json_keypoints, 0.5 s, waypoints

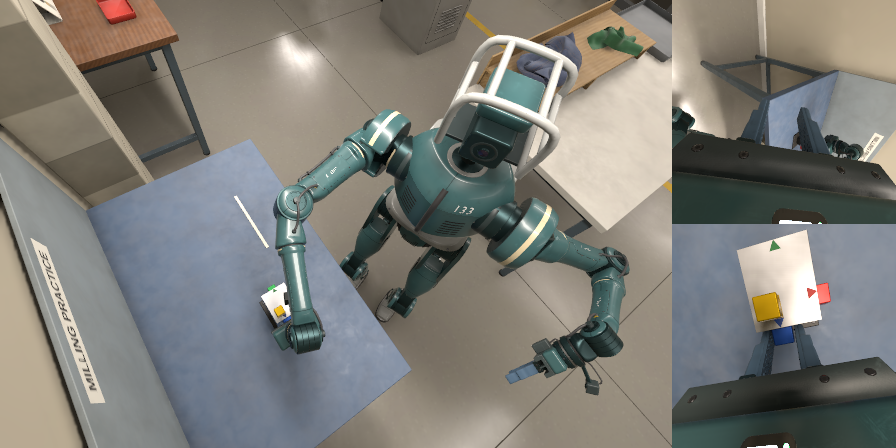R 540 -132 103, -12 -36 -92, -95 31 0, 28. L 311 396 209, 66 -31 -69, 57 -38 72, 38. Base. Camera 656 3 1092, -40 -20 -90, -60 79 9
{"right": {"points": [554.1, -87.9, 213.7, 563.1, -139.1, 102.8, 517.3, -124.0, 102.6]}, "left": {"points": [231.8, 433.2, 291.0, 327.3, 384.7, 229.5, 294.0, 407.0, 187.6]}, "base": [0.0, 0.0, 0.000]}

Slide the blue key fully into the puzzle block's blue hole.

{"right": {"points": [555.2, -83.5, 224.8, 568.5, -136.7, 114.2, 513.4, -118.6, 114.0]}, "left": {"points": [232.0, 434.1, 290.9, 326.7, 384.2, 229.4, 293.7, 406.7, 187.5]}, "base": [-0.1, 0.4, 0.000]}
